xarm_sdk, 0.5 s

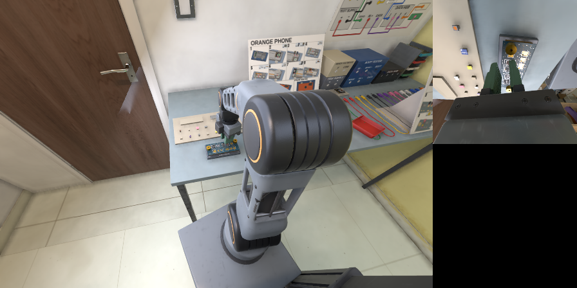R 376 -109 55, 1 0 -100, -100 -1 -1, 19. Base. Head -27 51. Camera 8 131 545, 56 -29 -77, -46 -89 0
arm.set_servo_cartesian([376.0, -108.6, 55.4, -179.6, 0.1, -89.2])
arm.set_gripper_position(169)
base.move(0.0, 0.0, 0.0)
head.move(-27.4, 50.5)

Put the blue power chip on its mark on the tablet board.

arm.set_servo_cartesian([429.6, -134.8, 81.7, -180.0, -0.2, -25.1])
head.move(-27.3, 50.4)
